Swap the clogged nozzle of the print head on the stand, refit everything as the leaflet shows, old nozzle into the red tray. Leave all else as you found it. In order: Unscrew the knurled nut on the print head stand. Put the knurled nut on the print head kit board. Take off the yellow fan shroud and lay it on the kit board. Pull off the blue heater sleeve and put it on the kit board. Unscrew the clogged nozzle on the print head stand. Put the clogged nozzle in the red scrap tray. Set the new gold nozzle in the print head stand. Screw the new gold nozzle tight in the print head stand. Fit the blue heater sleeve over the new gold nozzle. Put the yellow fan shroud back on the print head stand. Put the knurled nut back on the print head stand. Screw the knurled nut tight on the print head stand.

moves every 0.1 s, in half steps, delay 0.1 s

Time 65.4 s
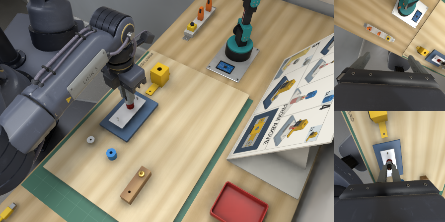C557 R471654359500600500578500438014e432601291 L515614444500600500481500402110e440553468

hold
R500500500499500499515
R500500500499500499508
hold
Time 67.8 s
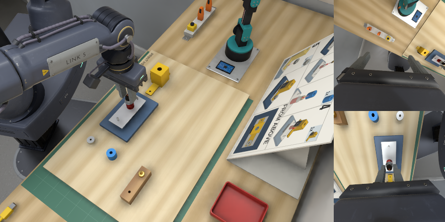C557 R471654359500600500420500560022e421574302 L515614444500600500480500402110e440553468

R497498500500610500500
R497500500500612500500
R497500500500610500500e492476523
R499498501500612500500
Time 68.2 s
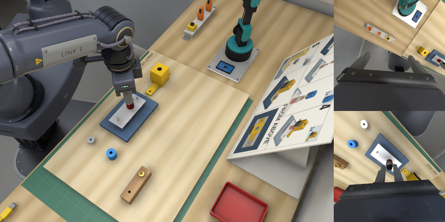C557 R471654359500600500490500599022e419568307 L515614444500600500481500402110e440553468

R500498500500610500500
R499498499500610500500e492482523
R497498500500610500500
R497498500500610500500
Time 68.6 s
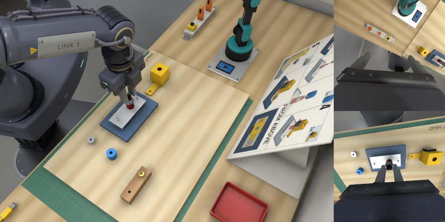C557 R471654359500600500566500575022e417563312 L515614444500600500481500402110e440553468

R500498500499612499500e495484520
R500498500499610499500
R497498500500610500500
R497498500501608499500
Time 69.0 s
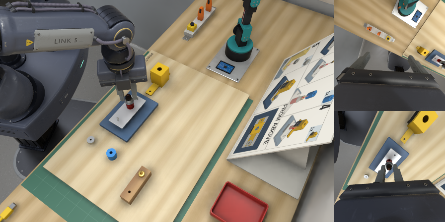C557 R471654359500600500600500502022e415559317 L515614444500600500480500402110e440553468

R497500500501592499500
R499498501500568500500e500496508
R499498501500556500500
R499500499500552500500e499488521
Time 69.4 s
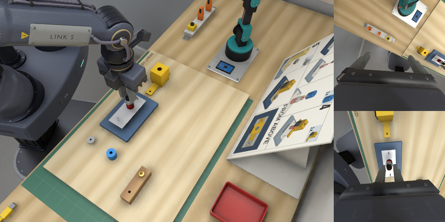C557 R471654359500600500580500441022e414557321 L515614444500600500480500402110e440553468

R497498500500540500500e493480535
R499498501500520500500
hold
hold
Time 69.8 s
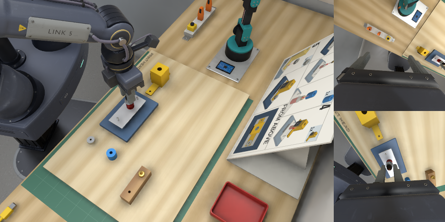C557 R471654359500600500561500420022e413554326 L515614444500600500481500402110e440553468

hold
R497498500499500499479
hold
hold
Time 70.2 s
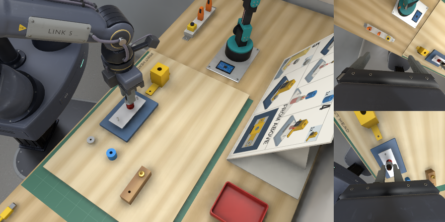C557 R471654359500600500560500420022e413554326 L515614444500600500480500402110e440553468

hold
hold
hold
R499500499500480500500
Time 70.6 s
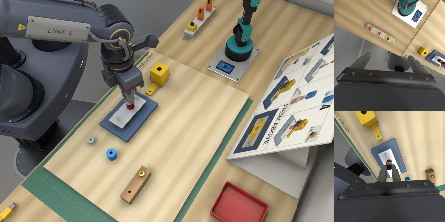C557 R471654359500600500560500420014e413554326 L515614444500600500481500402110e440553468

R499500499500436500500
R500500500500402500500
R500500500500392500500
R500500500500390500500
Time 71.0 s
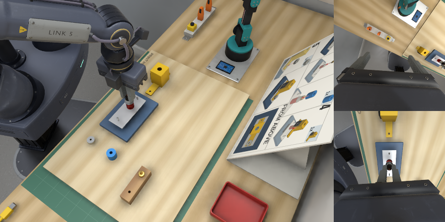C557 R471654359500600500592500460014e413555324 L515614444500600500480500402110e440553468

R500500500500390500500
R500500500500388500500e508516474
R500500500500388500500
R500500500500388500500
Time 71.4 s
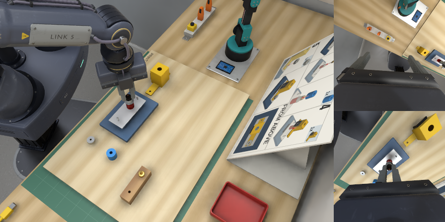C557 R471654359500600500592500539014e414557320 L515614444500600500480500402110e440553468

R500500500500388500500
R500500500500390500500e511520474
R500500500500388500500
R500500500500388500500
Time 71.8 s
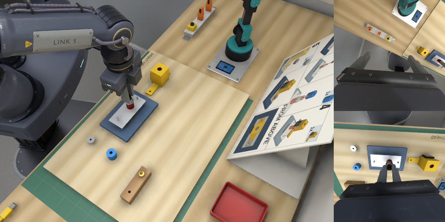C557 R471654359500600501533500594014e416560315 L515614444500600500480500402110e440553468

R500500500500390500500e512524476
R500500500500390500500
R500500500500390500500
R500500500500388500500e514528474
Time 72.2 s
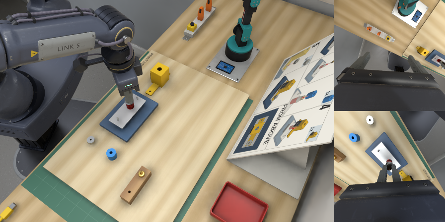C557 R471654359499600500454499589014e417565310 L515614444500600500481500402110e440553468

R500500500501388499500
R500500500501388499500
R500500500499388499500e517534474
R500500500499388499500
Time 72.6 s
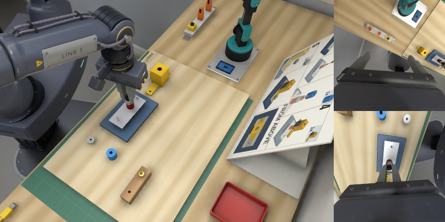C557 R471654359499600500407499537014e419570305 L515614444500600500480500402110e440553468

R500502500500386500500
R499502501501388499500e515536476
R499502501501390499500
R499502501500388500500
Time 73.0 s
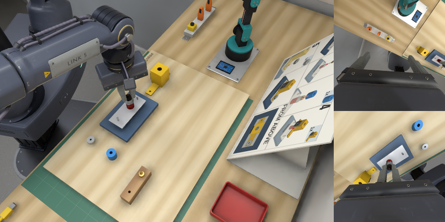C557 R471654359500600500409500458014e422577300 L515614444500600500480500402110e440553468

R499502501500388500500e517542480
R499502501500390500500
R499502499500388500500e517544480
R499502499500390500500
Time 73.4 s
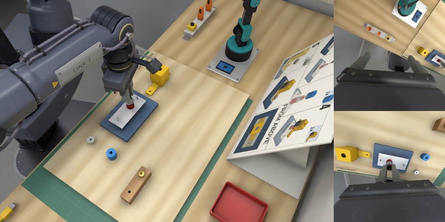C557 R471654359500600499480499402014e426585296 L515614444500600500481500402110e440553468

R499502499500388500500
R499502499500400500500e514540488
R499502499500418500500
R499502499500436500500
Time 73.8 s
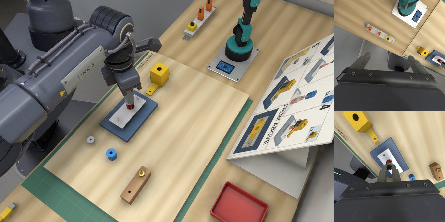C557 R471654359500600500553500415014e428592293 L515614444500600500481500402110e440553468

R499502499500444500500e515538493
R499502499500456500500e525570488
R499502499500478500500
hold
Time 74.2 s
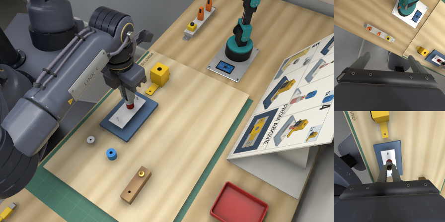C557 R471654359500600500580500440014e432602291 L515614444500600500481500402110e440553468

hold
hold
R499502499500500500515
R499502499500500500508
hold
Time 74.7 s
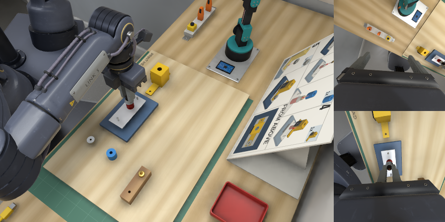C557 R471654359500600500580500441014e432604291 L515614444500600500480500402110e440553468

hold
hold
hold
R499498501500522500500e503500503
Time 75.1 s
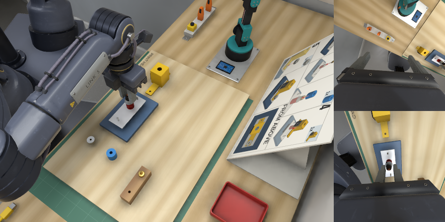C557 R471654359500600500580500440022e432604291 L515614444500600500480500402110e440553468

R499498501500564500500
R499498501500596500500e492472506
R497498500500608500500
R497500500500612500500e489466506
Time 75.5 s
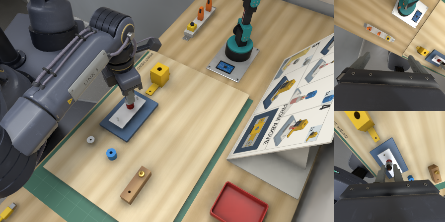C557 R471654359500600500542500409022e431601291 L515614444500600500481500402110e440553468

R497498500500612500500
R499498501500612500500e489466509
R497498500500612500500
R500498500500612500500e487466513
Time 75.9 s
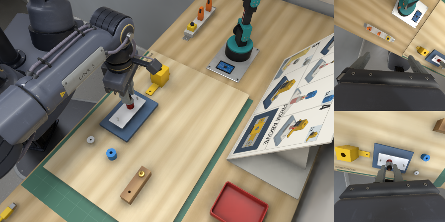C557 R471654359500600500471500404022e428593293 L515614444500600500480500402110e440553468

R499498501500610500500
R499498501500612500500e489464514
R499498499500610500500
R497500500500612500500e489466517
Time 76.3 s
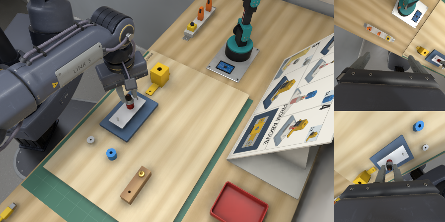C557 R471654359500600500406500466022e425585296 L515614444500600500480500402110e440553468

R499500501500610500500
R499498501500610500500
R499496499500610500500e488468521
R499498499500608500500
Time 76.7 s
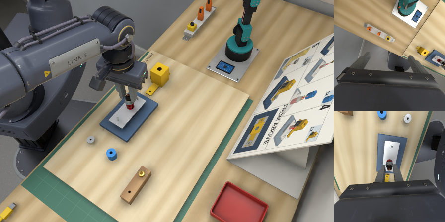C557 R471654359500600500407500537022e422576300 L515614444500600500481500402110e440553468

R500500500500610500500
R499498501500610500500e489472523
R499498501500612500500
R497498500500614500500e490476521
